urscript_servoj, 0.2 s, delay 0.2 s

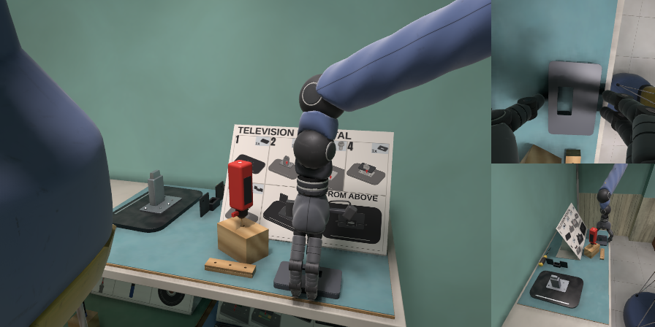R joints 88 61 -119 120 -64 -15 -24, 547 -376 852, -2 0 -100, -99 17 2, 96, tips 0 -60 176, 15 58 178, -15 58 178. Torso joints 831. Base. Camera -116 -339 1290, 95 13 -29, 13 -99 -1
servoj([1.5304, 1.0615, -2.0749, 2.0961, -1.1144, -0.2626, -0.4245])
rq_move(95)
set_thumb([0.000, -0.060, 0.176])
set_index([0.015, 0.058, 0.178])
set_middle([-0.015, 0.058, 0.178])
set_torso([0.831])
set_base([0.000, 0.000, 0.0000])

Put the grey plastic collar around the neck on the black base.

servoj([1.5235, 1.0627, -2.0753, 2.0929, -1.1056, -0.2705, -0.4305])
rq_move(103)
set_thumb([0.000, -0.055, 0.176])
set_index([0.015, 0.054, 0.178])
set_middle([-0.015, 0.054, 0.178])
set_base([0.000, 0.000, 0.0002])
